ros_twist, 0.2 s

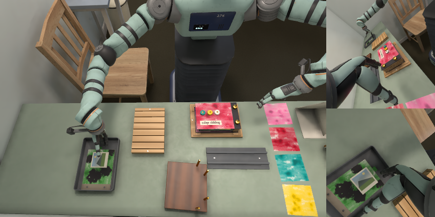R 667 -463 65, 73 7 -68, -67 -8 -73, 81, tips 13 -11 103, 20 89 104, 6 89 106. L 506 211 163, 0 1 -100, -28 96 1, 81, tips 12 11 103, 20 -88 105, 5 -90 105. Base. Camera 892 -164 883, -45 -6 -89, -2 100 -5

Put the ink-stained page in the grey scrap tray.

right_twist: {linear: {x: -0.003, y: 0.001, z: 0.003}, angular: {x: 0.00, y: 0.00, z: 0.00}}
right_gripper: {position: 0.081}
right_thumb: {thumb_x: 0.000, thumb_y: 0.000, thumb_z: 0.000}
right_index: {index_x: 0.000, index_y: 0.000, index_z: 0.000}
right_middle: {middle_x: 0.000, middle_y: 0.000, middle_z: 0.000}
left_twist: {linear: {x: 0.000, y: 0.000, z: 0.000}, angular: {x: 0.00, y: 0.00, z: 0.00}}
left_gripper: {position: 0.081}
left_thumb: {thumb_x: 0.000, thumb_y: 0.000, thumb_z: 0.000}
left_index: {index_x: 0.000, index_y: 0.000, index_z: 0.000}
left_middle: {middle_x: 0.000, middle_y: 0.000, middle_z: 0.000}
cmd_vel: {linear: {x: 0.000, y: 0.000}, angular: {z: 0.00}}
